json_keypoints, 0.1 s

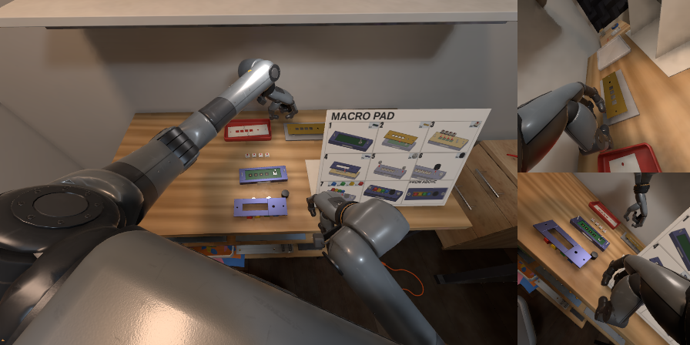R 356 -51 74, -8 -4 -100, 85 52 -9, 9, tips 17 28 108, 26 64 109, 6 44 75, -13 41 66. L 716 171 69, 1 -2 -100, -61 79 -2, 11, tips 17 -27 107, 26 -66 109, 6 -43 75, -13 -40 66. Head 22 56. Camera 116 27 596, 52 21 -83, 37 -93 0
{"right": {"points": [365.6, -45.6, 193.4, 343.9, -58.1, 75.1, 368.9, -42.9, 72.5], "thumb": [16.9, 28.2, 107.8], "index": [25.5, 64.3, 109.1], "middle": [5.6, 43.7, 74.8], "ring": [-13.1, 40.6, 66.3]}, "left": {"points": [714.5, 173.2, 189.2, 706.3, 183.7, 68.9, 725.5, 158.7, 69.6], "thumb": [17.2, -26.7, 107.2], "index": [25.7, -65.9, 109.1], "middle": [5.6, -43.4, 74.9], "ring": [-13.1, -40.3, 66.4]}, "head": [0.382, 0.978]}

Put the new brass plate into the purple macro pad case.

{"right": {"points": [365.5, -45.6, 193.4, 343.8, -58.1, 75.1, 368.7, -43.0, 72.6], "thumb": [16.9, 27.9, 107.8], "index": [25.9, 64.8, 109.0], "middle": [5.6, 43.7, 74.9], "ring": [-13.3, 40.3, 66.2]}, "left": {"points": [725.9, 145.4, 191.1, 717.7, 156.0, 70.8, 736.7, 130.8, 71.4], "thumb": [17.2, -26.6, 107.3], "index": [25.5, -65.7, 109.0], "middle": [5.6, -43.4, 74.4], "ring": [-13.2, -40.3, 66.0]}}
